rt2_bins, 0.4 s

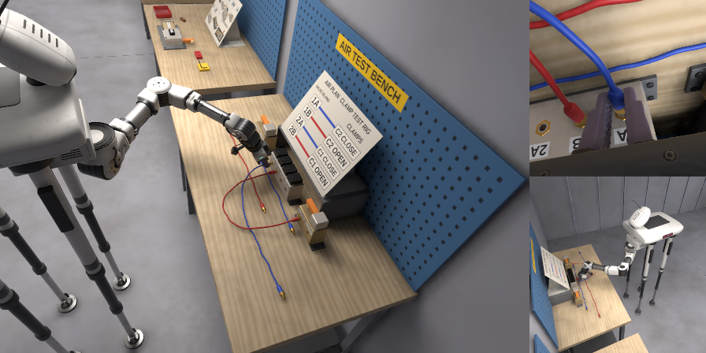R 841 -41 918, 47 -6 -88, 13 99 0, 15. Base. Camera 298 -894 1880, 38 59 -72, 89 -44 11

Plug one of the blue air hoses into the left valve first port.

0 134 127 129 127 126 128 255 128 128 128
